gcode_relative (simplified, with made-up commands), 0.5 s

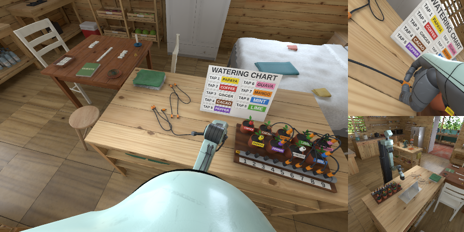R 542 -119 869, 1 -22 -98, 99 -15 5, 0, tips 23 42 129, 26 68 131, 8 54 76, -14 52 68. Base. Camera 102 18 1575, 59 15 -79, 25 -97 0

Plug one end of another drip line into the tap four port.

G91 G1 X10.4 Y-77.2 Z-21.9 A-1.3 B1.9 C1.7 S0.4
